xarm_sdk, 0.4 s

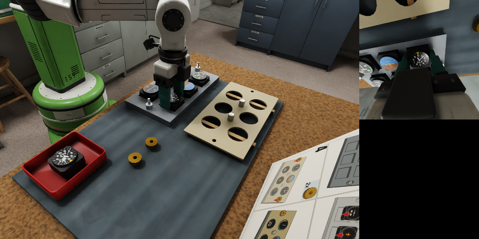R 773 -227 46, 0 0 -100, -7 -100 0, 53. Camera 1037 -670 421, -35 66 -66, 87 50 4
arm.set_servo_cartesian([772.6, -226.7, 45.6, 180.0, 0.0, -3.8])
arm.set_gripper_position(482)

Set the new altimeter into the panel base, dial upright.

arm.set_servo_cartesian([772.1, -226.8, 44.3, 180.0, 0.0, -3.8])
arm.set_gripper_position(424)
